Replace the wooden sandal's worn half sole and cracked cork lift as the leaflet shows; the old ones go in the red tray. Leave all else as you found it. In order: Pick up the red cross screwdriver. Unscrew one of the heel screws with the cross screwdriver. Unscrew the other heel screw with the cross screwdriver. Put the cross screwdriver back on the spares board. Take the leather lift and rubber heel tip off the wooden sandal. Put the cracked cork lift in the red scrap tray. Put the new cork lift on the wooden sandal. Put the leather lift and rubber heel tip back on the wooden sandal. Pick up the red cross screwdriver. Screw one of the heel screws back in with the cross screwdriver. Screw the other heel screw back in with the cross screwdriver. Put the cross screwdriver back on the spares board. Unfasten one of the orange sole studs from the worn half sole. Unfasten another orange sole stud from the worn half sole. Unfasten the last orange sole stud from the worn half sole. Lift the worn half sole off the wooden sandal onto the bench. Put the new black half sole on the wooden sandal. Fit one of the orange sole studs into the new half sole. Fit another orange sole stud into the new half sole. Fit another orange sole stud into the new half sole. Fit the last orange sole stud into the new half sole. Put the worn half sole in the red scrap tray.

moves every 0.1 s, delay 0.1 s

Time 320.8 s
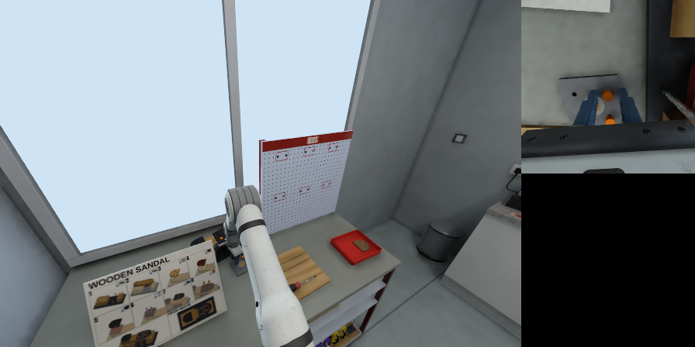C525 R463702410500600500442500582029e484570357

hold
hold
hold
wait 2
R500494500
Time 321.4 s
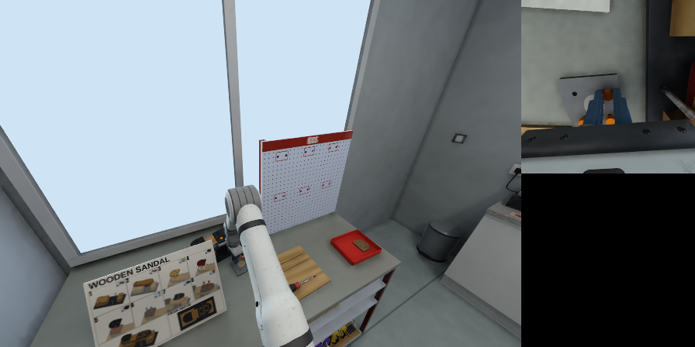C525 R463702411500600500442500582013e484570357

R499486500
R498473502
R495462505
R488454513
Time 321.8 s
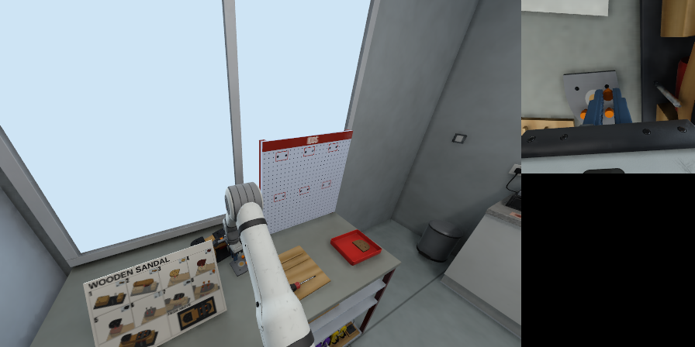C525 R463695411500600500442500582013e485567355

R480453521
R472460530
R467469536
R464483540
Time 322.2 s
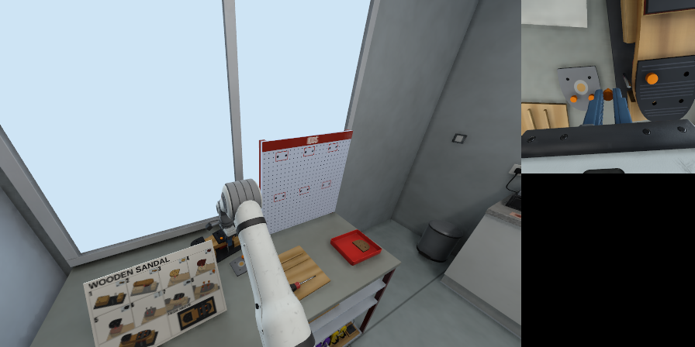C525 R454677421500600500442500582013e484562351

R463494541
R466501537
R471502531
R481505521
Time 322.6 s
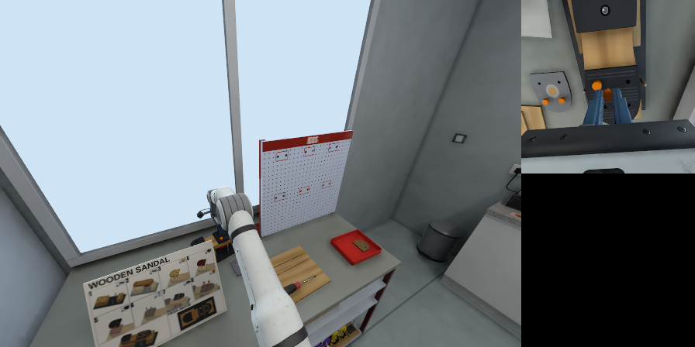C525 R440674436501600499442501582013e477578357

R490508511
R496507504
hold
hold
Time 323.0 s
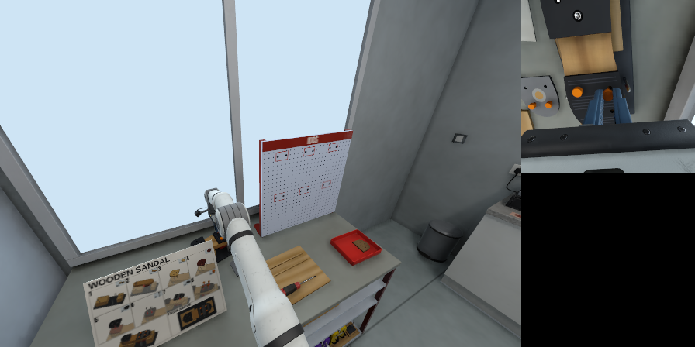C525 R436677440500600500442500582013e474589361

hold
R500501500
R500503500
R500505500
R500506501
